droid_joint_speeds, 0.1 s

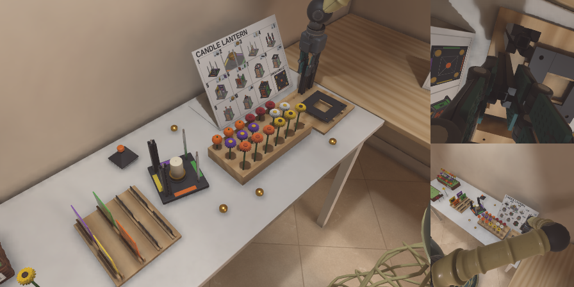R joints 116 49 15 91 116 38 -67, 698 -550 129, 0 0 -100, -99 11 0, 21. Torso joints 842. Base. Camera 273 532 878, 44 -53 -73, -77 -63 0

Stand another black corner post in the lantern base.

[0.22, 0.04, -0.05, 0.11, -0.03, 0.12, 0.03, 1.00, -0.001, 0.000, 0.000, 0.00]
